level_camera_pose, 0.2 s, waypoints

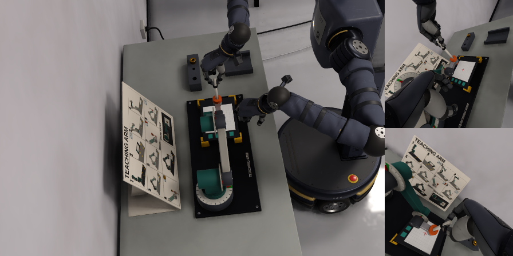R -79 1363 1161, 2 100 -5, -100 2 -7, 0, tips 16 36 124, 16 56 125, 6 45 62, -10 43 55, -22 42 51. L 43 1412 1018, 0 100 0, 85 0 -52, 41, tips 15 -19 124, 24 -75 125, 6 -75 125, -10 -41 66, -22 -39 59. Base. Camera 1625, -9 81 57, 99 12 0
R480841540502600495400502493000t500500500i500500500m500500500r500500500l500500500 L511853504500600500585500448041t500500500i500500500m500500500r500500500l500500500 B500500500

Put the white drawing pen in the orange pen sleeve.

R480848540501600496400501493001t501511496i502489496m500499501r500499501l501499501 L511853504500600500585500447041m499500500l500500499
